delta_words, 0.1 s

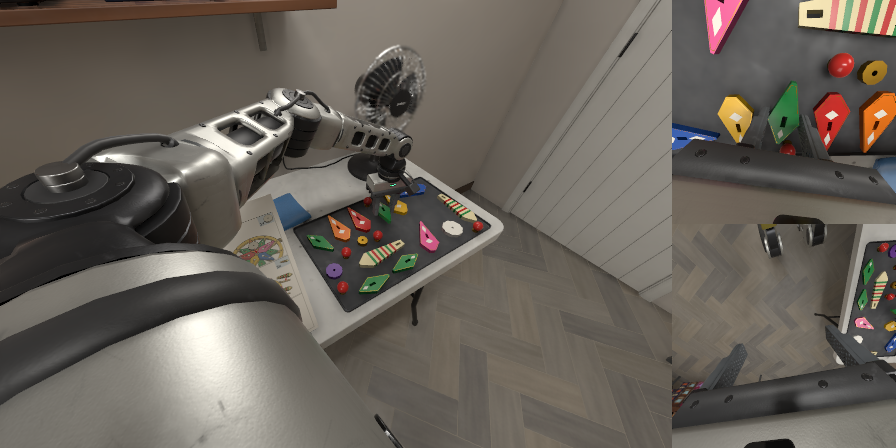R 338 131 56, 0 100 0, -66 0 75, 110. L 143 486 534, 0 100 0, -96 0 -28, 41. Base. Head 49 46. Camera 1268, 0 72 70, 100 0 0

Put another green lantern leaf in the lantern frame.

R right 0 L left 18 up 34 ccw 2 close 39 B500500500 E500500
